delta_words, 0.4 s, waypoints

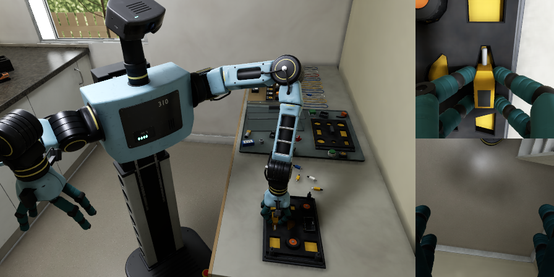R -348 492 423, 0 100 0, 100 0 -1, 112, tips 19 -66 131, 19 66 131, -19 66 131, -19 -66 131. L 195 846 697, 1 100 0, -99 1 17, 15, tips 19 15 131, 19 -16 131, -19 -17 131, -19 16 131. Base. Camera 881, -3 58 82, 100 5 0

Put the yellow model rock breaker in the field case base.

R right 0i500500500m500500500r500500500 L down 1 tipaway 0 open 9t500505500i500496500m500496500r500505500
